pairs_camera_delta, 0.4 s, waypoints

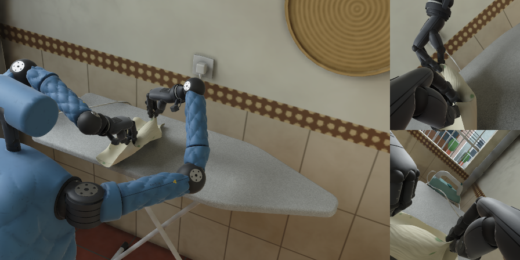R -151 -57 1681, -30 67 68, -79 -57 22, 0, tips 11 41 123, 23 46 124, 6 53 126, -13 48 121. L -224 41 1611, 10 65 75, -55 67 -50, 0, tips 17 -47 121, 25 -59 126, 6 -52 123, -13 -50 121. Camera 1930, 7 -82 -56

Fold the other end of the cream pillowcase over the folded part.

R: position x=+31 y=+13 z=-5 rotation rx=+0.2 ry=-0.4 rz=+0.4 thumb thumb_x=+10 thumb_y=+29 thumb_z=-13 index index_x=-2 index_y=-15 index_z=-7 middle middle_x=+0 middle_y=-12 middle_z=-6 ring ring_x=-1 ring_y=+0 ring_z=+0 | L: position x=+24 y=+7 z=-6 rotation rx=-0.4 ry=+6.1 rz=+4.1 thumb thumb_x=+3 thumb_y=-17 thumb_z=-9 index index_x=-2 index_y=+19 index_z=-7 middle middle_x=+0 middle_y=+4 middle_z=-2 ring ring_x=+0 ring_y=-1 ring_z=+0
